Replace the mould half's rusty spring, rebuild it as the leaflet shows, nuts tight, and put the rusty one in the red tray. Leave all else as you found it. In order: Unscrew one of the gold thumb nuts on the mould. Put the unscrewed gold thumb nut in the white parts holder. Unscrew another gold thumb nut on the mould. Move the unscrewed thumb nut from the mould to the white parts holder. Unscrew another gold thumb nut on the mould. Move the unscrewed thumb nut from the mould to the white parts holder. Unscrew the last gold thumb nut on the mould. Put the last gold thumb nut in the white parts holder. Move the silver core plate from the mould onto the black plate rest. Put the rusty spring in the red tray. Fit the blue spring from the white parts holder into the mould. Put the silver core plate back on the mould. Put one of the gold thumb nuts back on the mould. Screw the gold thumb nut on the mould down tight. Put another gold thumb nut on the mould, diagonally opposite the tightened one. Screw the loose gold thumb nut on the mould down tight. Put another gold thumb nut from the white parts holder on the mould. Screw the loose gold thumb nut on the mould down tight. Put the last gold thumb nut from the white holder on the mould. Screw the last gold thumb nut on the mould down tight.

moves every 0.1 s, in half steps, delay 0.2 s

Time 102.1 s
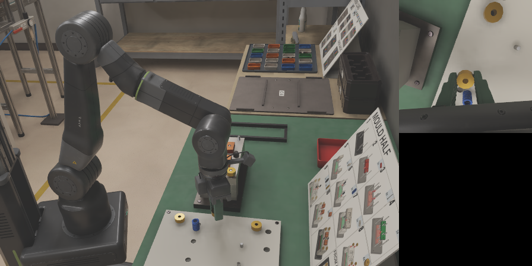C532 R499684437500600500509500400025e430573472

R498526501500540500500
R498516501502514499511
R498506501
hold
R498500501
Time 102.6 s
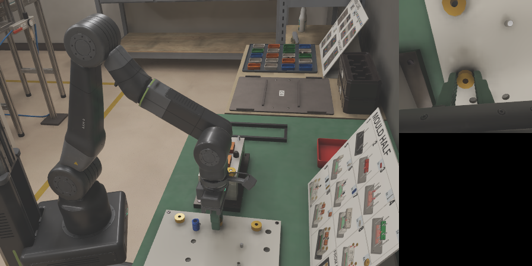C532 R499690437500600500475500403025e434574471

hold
hold
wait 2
R498476501500534500500
R498454501500568500500
R501442504500590500500
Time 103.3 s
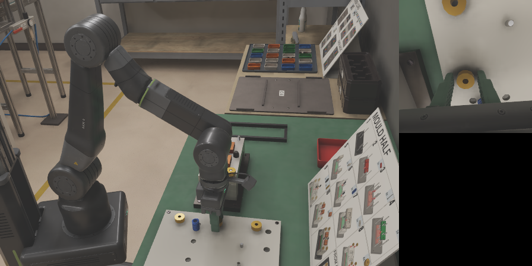C532 R499690437500600501472500404036e433574471

R504442512500604500500
R509436526500610500500
R514436539500610500500
R520442550500610500500
R523452560501610502500
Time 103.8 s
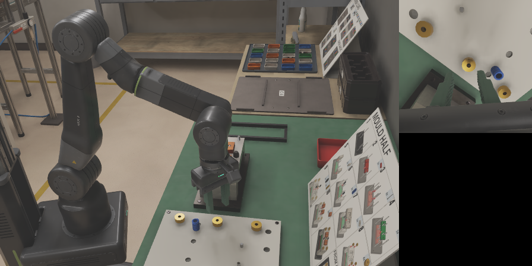C532 R500676440500600500411500454036e426571474

R526460568502612499500
R527472570502612499500
R524488562502612499500
R520504550500608500500
R512520529502596499500
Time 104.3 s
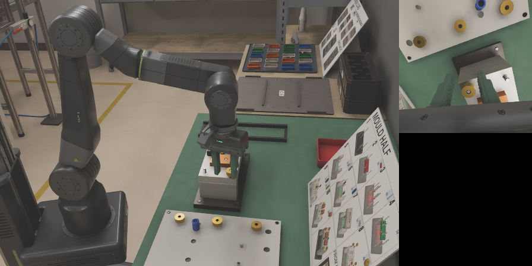C532 R507663456500600500416500554036e423570479

R504532509502580499500
R497530500502548499500
R497520500500516500464
R497508500
hold
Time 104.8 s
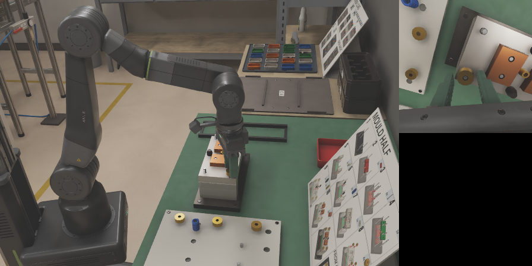C532 R510669463500600500479500598036e427571480

hold
hold
hold
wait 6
R497498500500450500500
R497498500500400500500
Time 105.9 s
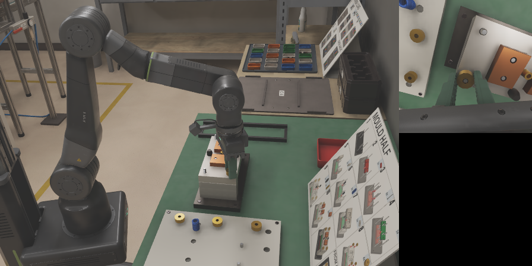C532 R510670463500600500479500598025e428572480

R497498500500382500500
R497498500500382500500
R497498500500382500500
R497498500500380500500
R497498500500380500500
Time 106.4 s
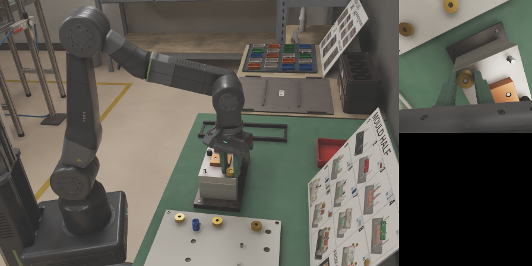C532 R510670463500600500405500532025e428572480

R497496500499382498500
R497496500499382498500
R497496500500380500500
R497498500500380500500
R497498500499382498500
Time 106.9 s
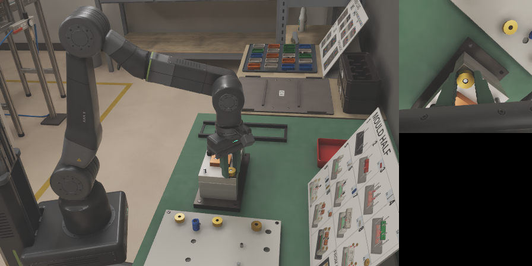C532 R510670463500600500423500437025e427572480

R497498500499382498500
R497498500500380500500
R497498500498380501500
R497498500497382500500
R497498500499382498500
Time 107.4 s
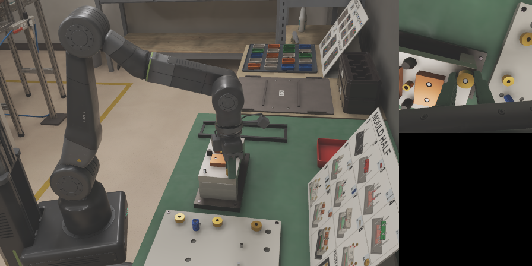C532 R510670463500600500524500403025e427571480

R497498500499380498500
R497498500499380498500
R497498500499382498500
R497498500499382498500
R497498500499380498500
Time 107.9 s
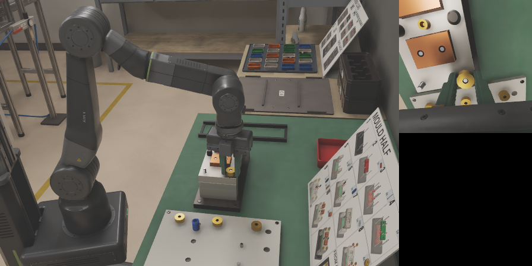C532 R510670463500600501600500490025e428572480

R497498500499380498500
R497498500499382498500
R497498500499382498500
R497498500499388498510
R497498500499430498509
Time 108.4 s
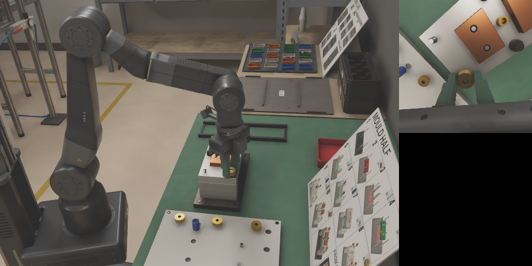C532 R510670463500600500561500579025e428572480

R497498500500476500500
hold
hold
hold
R498498501500508500500
